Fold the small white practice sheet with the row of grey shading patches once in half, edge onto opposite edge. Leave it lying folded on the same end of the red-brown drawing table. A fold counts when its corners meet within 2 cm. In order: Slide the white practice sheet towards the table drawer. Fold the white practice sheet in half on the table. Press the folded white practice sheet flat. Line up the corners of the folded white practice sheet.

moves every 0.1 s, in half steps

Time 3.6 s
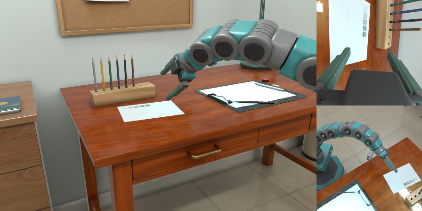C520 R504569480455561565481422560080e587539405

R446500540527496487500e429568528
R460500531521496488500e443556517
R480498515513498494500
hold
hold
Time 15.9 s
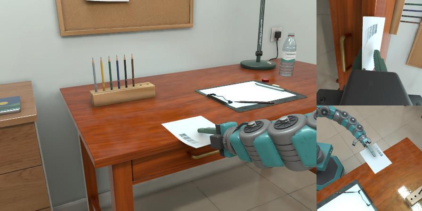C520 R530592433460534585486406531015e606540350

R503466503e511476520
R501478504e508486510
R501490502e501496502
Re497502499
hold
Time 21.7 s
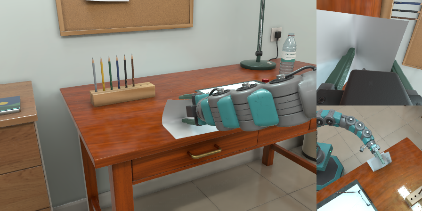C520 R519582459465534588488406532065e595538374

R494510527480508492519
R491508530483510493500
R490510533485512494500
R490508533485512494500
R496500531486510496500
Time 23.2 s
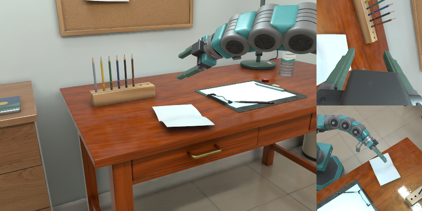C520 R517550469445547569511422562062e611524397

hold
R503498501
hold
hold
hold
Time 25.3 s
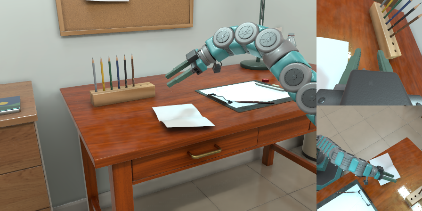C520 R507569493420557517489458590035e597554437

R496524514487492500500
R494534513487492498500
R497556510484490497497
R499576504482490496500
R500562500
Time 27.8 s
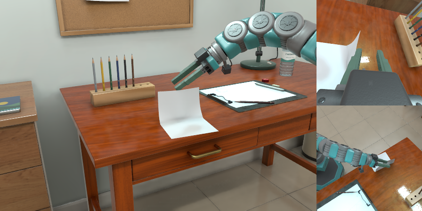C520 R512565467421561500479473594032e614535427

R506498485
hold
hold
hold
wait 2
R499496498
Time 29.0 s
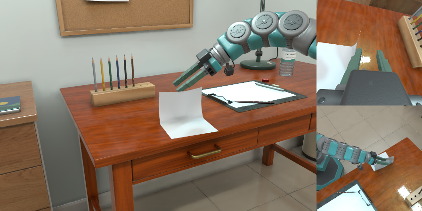C520 R514566462421561501480473594032e616533425

R514520455504504501500
R515526457510508499500
R516532459513512496500
R514534461515512495500
R512540468513512496500
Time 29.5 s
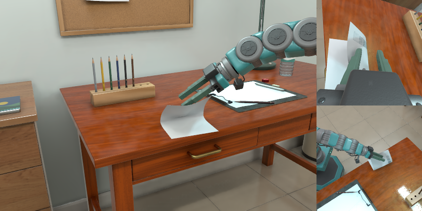C520 R517575450423562514487463592032e625527412

R510540473513512496500
R508524485
R503506497
R502502499499500498500
R502500499
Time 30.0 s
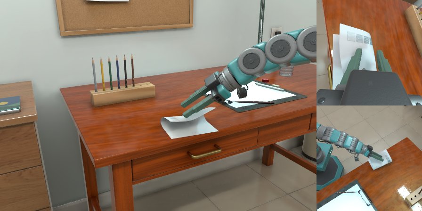C520 R518579448425563521491459591032e625526405

hold
hold
R503512497
R504524492
R504528492
R503522497
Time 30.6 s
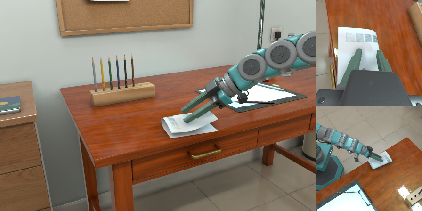C520 R519584446425563521491459591032e625527405

R502516499
R502512499
R502510499
R502510499498500501500
R503508501486500503500
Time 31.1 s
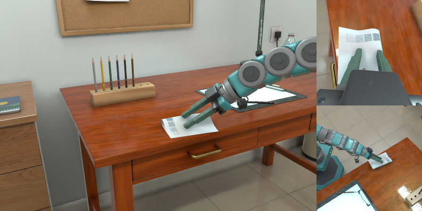C520 R519588446425563521491459591032e625528406

R503508503472500505500
R502508506466500505500
R502508506466500505508
R502510506467500503500
R501508504468500500515
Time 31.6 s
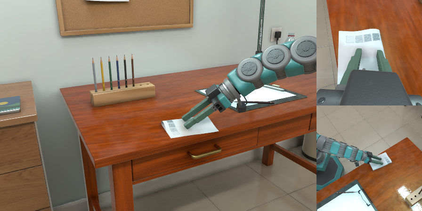C520 R519590448422563502493487599036e627533419

R499508504478500499500
R498506507
R499504509497500499500
R499504509497500499500
R500504506493500498500
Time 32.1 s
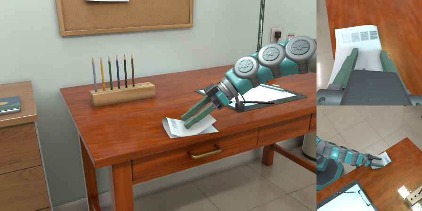C520 R519590449422563495493498600047e627536424

R501504502491500499500
hold
hold
R501504502499500498500
hold
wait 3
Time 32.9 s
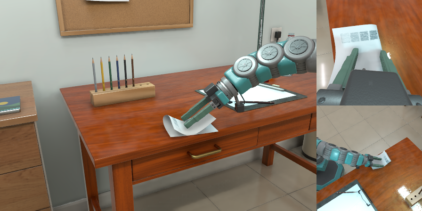C520 R519590449422562493492502600046e626537425

R501484502
R501462502
R502446499
R503446497
R502448499
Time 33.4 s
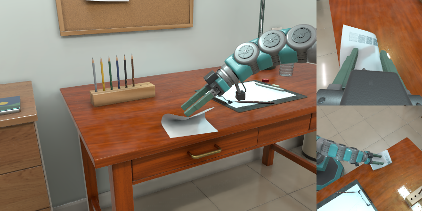C520 R519580449423563493492502600046e625533423

R501452502
R500470500
R501488497
hold
R502498499
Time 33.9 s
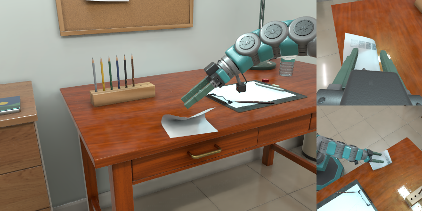C520 R519574450423563493492503600046e625531422

hold
hold
hold
hold
hold
R500498500500502500504
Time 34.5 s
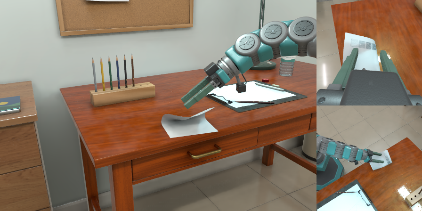C520 R519575450423563493493503600046e625531422

R501494502500514500500
R500488506500528500507
R502484506499534498500
R500486506501536497503
R501486508501536497500
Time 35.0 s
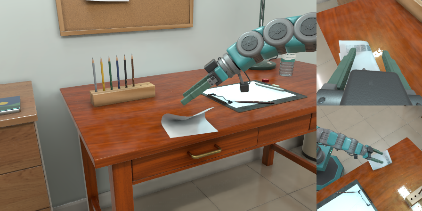C520 R519572451425564514520502598056e624525411

R500488506501536497504
R500488506499536498500
R502490506499536498503
R503494508500534500500
R502496506502534499503
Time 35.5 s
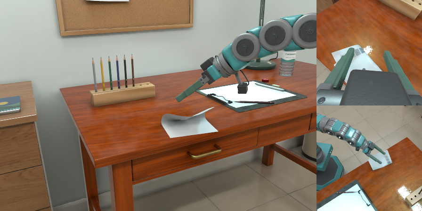C520 R518570453435565538552502586066e616522395

R502500506499536498500
R500504506499536498504
R501508508499534498500
R501508508499534498503
R503512508499536498500
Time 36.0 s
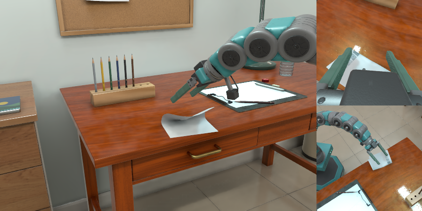C520 R518572455453567558578500563073e604527382

R503516508497536499503
R500516506497534499500
R501518510499534498503
R501518508499536498500
R502516506498534501500e457546536
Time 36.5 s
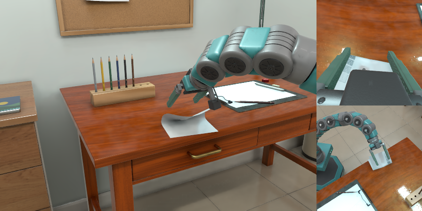C520 R518577457476568569594500533079e591537383

R504510505498520501500
hold
hold
hold
hold
hold
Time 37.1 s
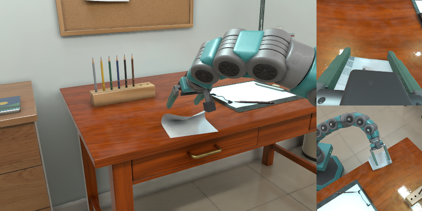C520 R518578457479568570596500528079e589541386

R505524503496504499500
R509550501493506498500
R507554502496504499500
R504544501498502501500
R501530497
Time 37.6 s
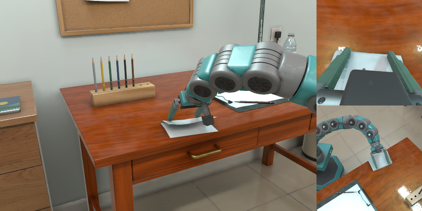C520 R519590457482571568597500525080e587543384

R504520501
R503506501
R499506503
R492506515498490501500
R486506528498480501500
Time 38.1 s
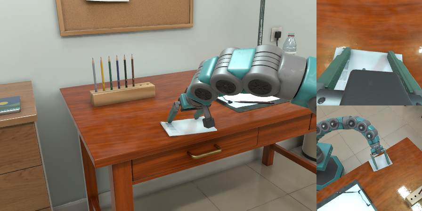C520 R518590459479570568595500530079e587544384

R486506534498476501500
R488504532500476500500
R493490522500484500500
R497472510
R502444499
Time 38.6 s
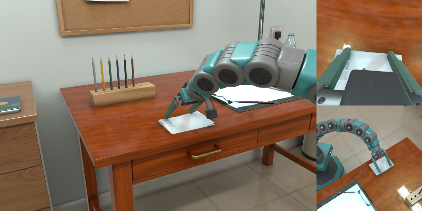C520 R516587464470571564590500543079e590541389

R504428494
R508454497
R503484501
hold
R502500499
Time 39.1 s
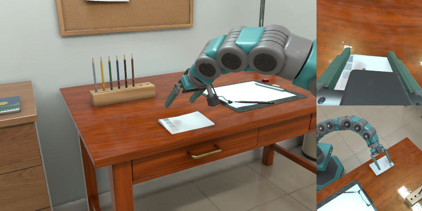C520 R516579463470570564590500543079e591538391

hold
hold
R511480477
R524460454
R531454437
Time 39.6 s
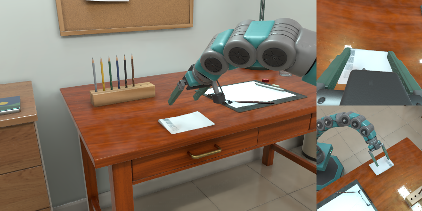C520 R520573457469570564590500543079e594535385

R533464430
R536470426
R536468426
R536466426
R534470432
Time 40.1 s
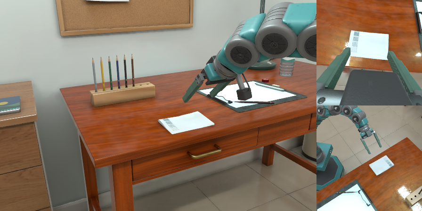C520 R529565436469570564590500543079e603527366

R522482459
hold
hold
hold
hold
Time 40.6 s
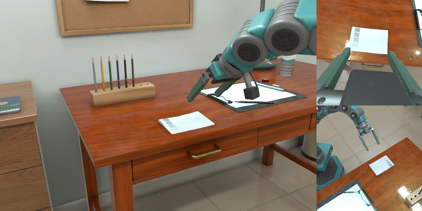C520 R531563433470570564590500543079e606526361

hold
hold
hold
hold
hold
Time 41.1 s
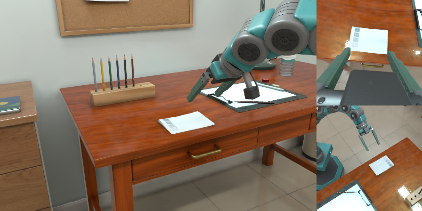C520 R531563433470570564590500543079e606526362

hold
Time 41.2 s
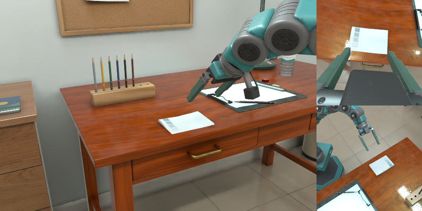C520 R531563433470570564590500543079e606526362

hold
hold
R503498501
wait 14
R503498501
done
